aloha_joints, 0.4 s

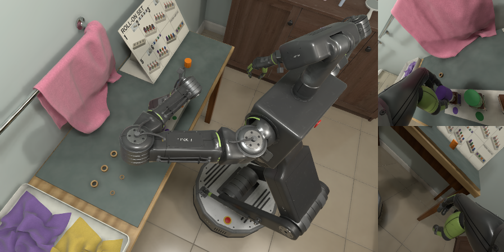R joints 31 91 -80 113 -120 9 -172, 317 -381 716, 0 0 -100, 87 49 0, 33, tips 15 23 124, 23 71 125, 6 71 125, -10 41 66, -21 39 60. L joints 101 52 -107 134 60 -106 131, 392 254 921, 2 3 -100, -62 -78 -4, 18, tips 15 -23 124, 15 -67 125, 7 -45 62, -10 -43 56, -22 -42 51. Torso joints 374. Base. Camera -45 611 1836, 31 -39 -87, -71 -70 6
[1.767, 0.913, -1.870, 2.346, 1.052, -1.852, 2.292, 0.19, 0.015, -0.023, 0.124, 0.015, -0.067, 0.125, 0.007, -0.045, 0.062, -0.010, -0.043, 0.056, -0.022, -0.042, 0.051, 0.547, 1.593, -1.400, 1.975, -2.090, 0.149, -2.997, 0.34, 0.015, 0.023, 0.124, 0.023, 0.071, 0.125, 0.006, 0.071, 0.125, -0.010, 0.041, 0.066, -0.021, 0.039, 0.060, 0.374, 0.000, 0.000, 0.000]

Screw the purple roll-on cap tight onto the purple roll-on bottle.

[1.757, 0.917, -1.875, 2.355, 1.039, -1.851, 2.300, 0.03, 0.016, -0.038, 0.121, 0.017, -0.052, 0.121, 0.007, -0.045, 0.062, -0.010, -0.043, 0.056, -0.021, -0.041, 0.051, 0.547, 1.593, -1.400, 1.975, -2.090, 0.149, -2.997, 0.34, 0.015, 0.023, 0.124, 0.024, 0.070, 0.125, 0.006, 0.071, 0.126, -0.010, 0.041, 0.065, -0.021, 0.039, 0.059, 0.373, 0.000, 0.000, 0.000]
